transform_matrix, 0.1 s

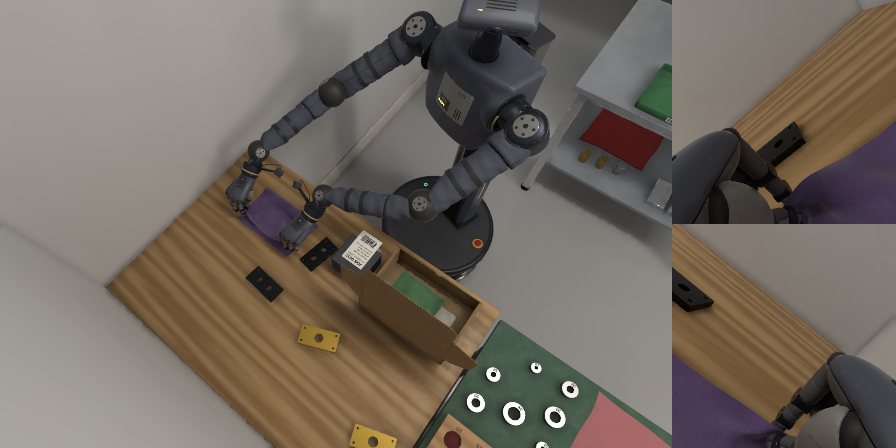R 786 -218 29, 30 19 -94, 86 37 35, 0, tips 13 38 125, 17 50 125, 7 45 63, -10 43 56, -22 42 51. L 721 -20 30, 33 8 -94, -93 -17 -34, 0, tips 16 -40 125, 17 -53 126, 7 -45 63, -10 -43 56, -22 -42 51. Base. Camera 854 600 1386, -20 -40 -89, -84 54 -5
right matrix: -0.416 0.859 0.298 0.786 0.908 0.375 0.186 -0.218 0.048 0.348 -0.936 0.029; gripper: 0.000; thumb: 0.013 0.038 0.125; index: 0.017 0.050 0.125; middle: 0.007 0.045 0.063; ring: -0.010 0.043 0.056; little: -0.022 0.042 0.051
left matrix: 0.187 -0.925 0.330 0.721 -0.982 -0.172 0.076 -0.020 -0.014 -0.338 -0.941 0.030; gripper: 0.000; thumb: 0.016 -0.040 0.125; index: 0.017 -0.053 0.126; middle: 0.007 -0.045 0.063; ring: -0.010 -0.043 0.056; little: -0.022 -0.042 0.051
base: 0.000 0.000 0.000

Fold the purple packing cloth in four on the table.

right matrix: -0.411 0.861 0.301 0.791 0.911 0.372 0.178 -0.217 0.041 0.348 -0.937 0.027; gripper: 0.001; thumb: 0.017 0.056 0.118; index: 0.020 0.033 0.118; ring: -0.010 0.042 0.056; little: -0.022 0.041 0.051
left matrix: 0.188 -0.924 0.333 0.726 -0.982 -0.172 0.075 -0.018 -0.012 -0.341 -0.940 0.028; gripper: 0.001; thumb: 0.017 -0.058 0.118; index: 0.019 -0.034 0.118; middle: 0.007 -0.045 0.062; little: -0.021 -0.041 0.052
